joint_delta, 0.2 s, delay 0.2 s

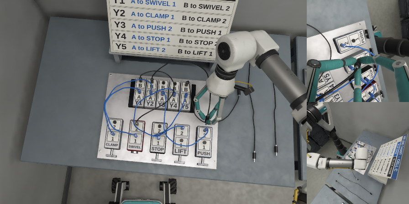R joints 93 45 -106 73 -67 99 78, 483 -241 186, -47 9 -88, -54 76 37, 8, tips 0 -10 198, 10 5 198, -9 4 198. Torso joints 432. Base. Camera 310 -67 1083, 24 1 -97, 2 -100 -1

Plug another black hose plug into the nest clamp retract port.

R541508544628471451497492t500506498i488493495m510495496 B500500500
